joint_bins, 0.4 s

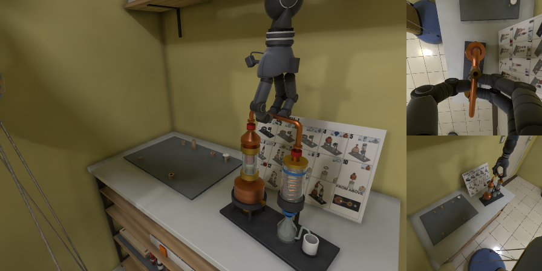R joints 95 75 -105 113 -78 -2 136, 605 -531 352, 1 3 -100, 99 -14 0, 8, tips 0 -16 159, 15 14 160, -15 13 160. Torso joints 930. Base. Camera 102 -747 535, 68 62 -38, 65 -75 -5

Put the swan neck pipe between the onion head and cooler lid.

127 128 128 127 129 127 127 0 128 128 128 128 128 128 128 128 128 128 128 128 128
